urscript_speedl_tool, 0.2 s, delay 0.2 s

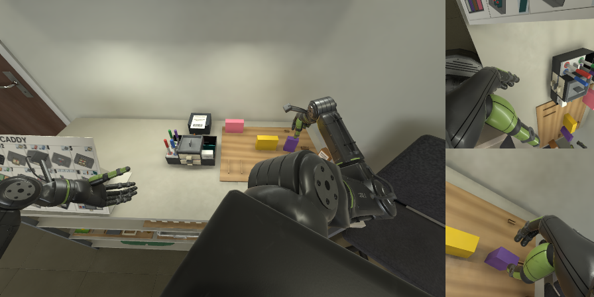R 340 490 559, 0 100 0, 26 0 97, 41, tips 15 19 125, 24 75 126, 6 75 126, -10 40 66, -22 40 59. L -301 438 275, 83 20 52, 28 -96 -8, 96, tips 15 12 123, 21 -106 124, 4 -106 125, -13 -107 122, -28 -104 102. Base. Head -58 47. Camera 621, 0 73 68, 100 0 0

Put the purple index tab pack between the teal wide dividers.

speedl(in_tool([-0.004, 0.000, 0.109, 0.00, 0.00, 0.00]), a=5) # right
rq_move(145) # right
set_thumb([0.000, 0.000, 0.000]) # right
set_index([0.000, 0.000, 0.000]) # right
set_middle([0.000, 0.000, 0.000]) # right
set_ring([0.000, 0.000, 0.000]) # right
set_little([0.000, 0.000, 0.000]) # right
speedl(in_tool([0.000, 0.000, 0.000, 0.00, 0.00, 0.00]), a=5) # left
rq_move(0) # left
set_thumb([0.000, 0.000, 0.000]) # left
set_index([0.000, 0.000, 0.000]) # left
set_middle([0.000, 0.000, 0.000]) # left
set_ring([0.000, 0.000, 0.000]) # left
set_little([0.000, 0.000, 0.000]) # left
set_base([0.000, 0.000, 0.00])
set_head([0.00, 0.00])
